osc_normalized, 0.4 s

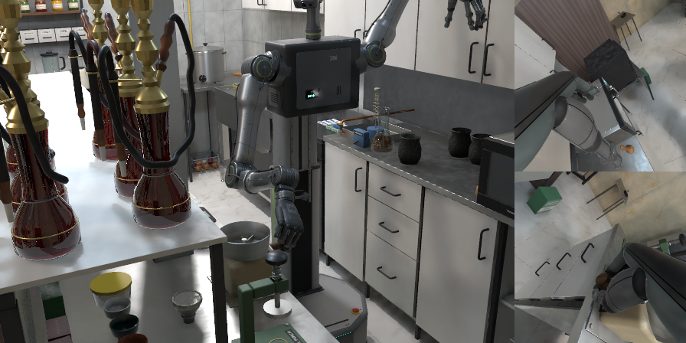R 626 -448 938, 1 -41 -91, 100 0 0, 0, tips 19 49 146, 21 60 148, 7 53 73, -12 51 67, -26 50 60. L 444 407 1588, 0 0 -100, -100 0 0, 114, tips 18 13 147, 25 -124 148, 5 -124 149, -15 -125 145, -33 -123 122. Camera 2057 -1170 1775, -86 39 -33, 42 91 -3

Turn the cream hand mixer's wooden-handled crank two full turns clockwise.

[0.204, -0.001, -0.211, 0.000, 0.000, 0.000, 1.00, 0.004, 0.009, -0.002, 0.000, 0.000, 0.000, 0.000, 0.000, 0.000, 0.000, 0.000, 0.000, 0.000, 0.000, 0.000, -0.001, 0.000, 0.000, 0.000, 0.000, 0.000, -1.00, 0.000, 0.000, 0.000, 0.000, 0.000, 0.000, 0.000, 0.000, 0.000, 0.000, 0.000, 0.000, 0.000, 0.000, 0.000]
